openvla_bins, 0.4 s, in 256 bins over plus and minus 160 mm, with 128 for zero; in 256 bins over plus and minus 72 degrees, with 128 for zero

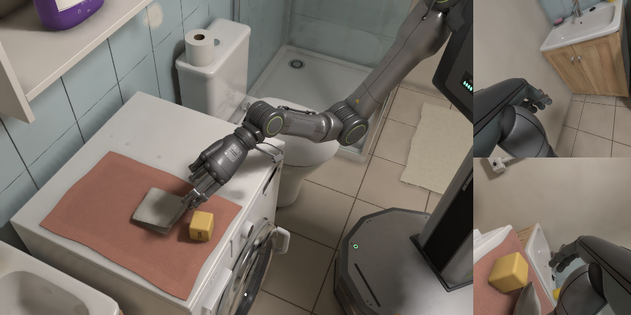R -96 85 1104, -67 56 48, -29 40 -87, 87, tips 17 3 148, 28 109 149, 8 109 149, -12 48 78, -25 46 71. L 227 446 714, -1 66 75, 95 -24 22, 114, tips 18 13 147, 25 -124 148, 5 -124 149, -15 -125 145, -33 -123 122. Camera 992, 1 -67 -75

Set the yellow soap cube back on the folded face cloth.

137 151 116 150 118 124 195 128 128 128 128 128 128 128 128 128 128 128 128 128 128 128 128 128 128 128 128 128 255 128 128 128 128 128 128 128 128 128 128 128 128 128 128 128
